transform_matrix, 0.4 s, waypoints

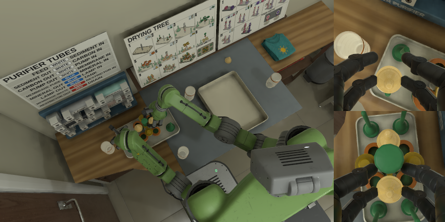R 523 208 194, 3 42 -91, 100 -7 0, 29, tips 18 -22 146, 18 23 146, -18 23 147, -18 -23 147. L 523 379 173, 39 17 -91, 39 -92 0, 30, tips 18 23 147, 18 -23 146, -18 -23 147, -18 23 146. Base. Camera 159 299 1397, 29 -15 -95, -47 -88 -1
right matrix: 0.059 0.998 0.028 0.523 0.903 -0.065 0.424 0.208 0.425 0.000 -0.905 0.194; gripper: 0.029; thumb: 0.018 -0.022 0.146; index: 0.018 0.023 0.146; middle: -0.018 0.023 0.147; ring: -0.018 -0.023 0.147
left matrix: 0.835 0.388 0.391 0.523 0.351 -0.922 0.165 0.379 0.425 -0.001 -0.905 0.173; gripper: 0.030; thumb: 0.018 0.023 0.147; index: 0.018 -0.023 0.146; middle: -0.018 -0.023 0.147; ring: -0.018 0.023 0.146
base: 0.000 0.000 0.000

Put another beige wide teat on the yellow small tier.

right matrix: 0.080 0.996 0.038 0.523 0.900 -0.088 0.426 0.208 0.428 0.000 -0.904 0.177; middle: -0.018 0.015 0.145; ring: -0.018 -0.015 0.145
left thumb: 0.018 0.022 0.146; middle: -0.018 -0.015 0.145; ring: -0.018 0.015 0.144
